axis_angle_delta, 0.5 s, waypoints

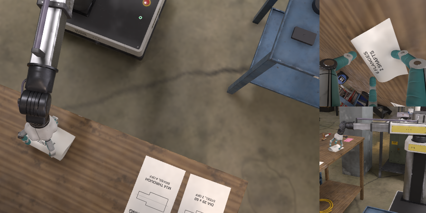R 198 -824 150, -3 -44 -90, 90 37 -22, 89, tips 0 -51 147, 49 28 146, -44 26 147. Camera 559 -707 1263, -4 12 -99, 93 36 1

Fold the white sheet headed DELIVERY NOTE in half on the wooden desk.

position: 0.0 -0.3 0.1; rotation: -1.00 0.08 -0.01 1.0; gripper: 8.8; thumb: 0.0 0.0 0.0; index: -0.2 -0.1 0.2; middle: 0.0 0.0 0.0
